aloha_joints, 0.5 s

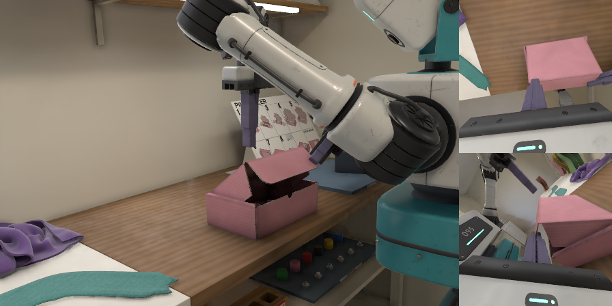R joints 25 33 -8 105 118 -91 -5, 379 -91 142, -21 96 -19, 64 -2 -77, 2. L joints 131 25 -106 94 124 -90 62, 431 95 217, 6 1 -100, -3 -100 -1, 0. Torso joints 307. Base. Camera -168 806 380, 67 -72 -20, -74 -67 -4
[2.286, 0.442, -1.844, 1.643, 2.156, -1.576, 1.085, 0.00, 0.444, 0.571, -0.146, 1.836, 2.057, -1.592, -0.086, 0.01, 0.307, 0.000, 0.000, 0.000]

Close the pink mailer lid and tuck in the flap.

[2.246, 0.330, -1.843, 1.564, 2.186, -1.552, 1.107, 0.00, 0.404, 0.557, -0.112, 1.885, 1.944, -1.584, -0.370, 0.00, 0.307, 0.000, 0.000, 0.000]
